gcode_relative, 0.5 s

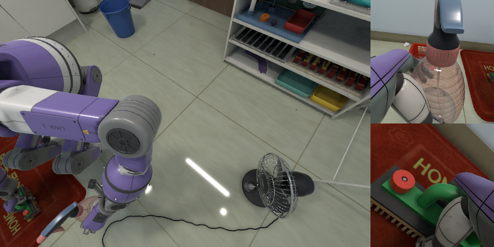R 413 -377 22, -6 -2 -100, 84 -54 -4, 46, tips 17 11 124, 20 72 125, 4 71 125, -12 70 121. L 359 249 365, -18 -58 -79, -96 27 2, 81, tips 15 -1 124, 21 -96 125, 4 -97 125, -12 -91 121. Base. Camera 285 633 1013, -43 -10 -90, -10 99 -6

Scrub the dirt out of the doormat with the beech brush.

T1 G91 G1 X36.4 Y85.2 Z-0.5 A0.0 B0.0 C0.0 S30.9
T2 G91 G1 X0.0 Y0.0 Z0.0 A0.0 B0.0 C0.0 S65.7
M100 (base) -0.1 -0.1 0.0
